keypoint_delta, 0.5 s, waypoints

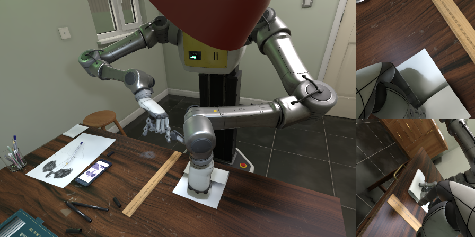R -124 433 626, -19 94 -29, 84 0 -55, 66, tips 10 -1 135, 17 113 134, 7 48 87, -11 44 80. L 41 508 469, 28 71 65, 28 -71 65, 0, tips 17 -39 135, 18 -52 135, 7 -49 68, -11 -46 60. Camera 522, -4 50 86, 100 9 0

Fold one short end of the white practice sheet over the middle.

R538509487492497494505495488t498492498i500498501m500499493r501499491 L500501500501500500501501500t502482495i502511496m500500500r500501500
